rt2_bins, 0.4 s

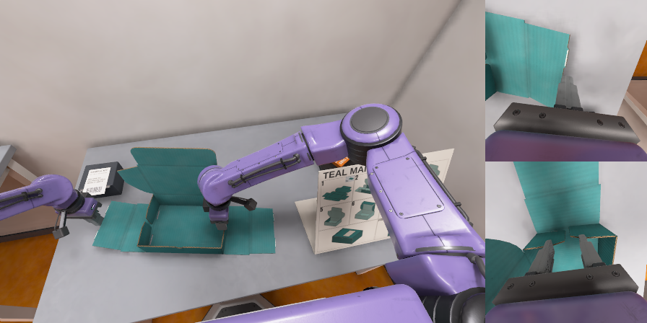R 395 10 90, 1 0 -100, -99 16 -1, 49. L 468 424 48, -1 -4 -100, 18 98 -4, 0. Base. Head -9 53. Camera 121 -10 740, 60 -10 -80, -16 -99 0

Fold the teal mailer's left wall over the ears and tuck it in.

0 128 128 128 128 128 128 118 120 88 151 67 139 127 255 128 128 128 128 128
